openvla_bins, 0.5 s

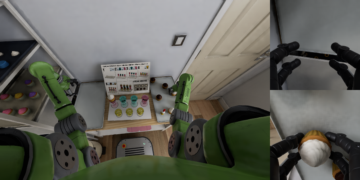R 374 28 877, 1 42 91, -100 -4 3, 36, tips 18 -26 147, 18 26 147, -18 25 146, -18 -25 147. L -449 -4 663, -2 36 93, 9 93 -36, 57, tips 18 36 147, 18 -36 147, -18 -36 147, -18 36 147. Base. Camera 783, 0 -55 -84

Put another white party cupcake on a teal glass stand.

129 114 102 128 128 128 43 128 128 128 128 128 128 128 128 128 128 128 128 128 128 128 128 128 128 114 128 128 128 128 128 128 128 128 128 128 128 128 128 128 128
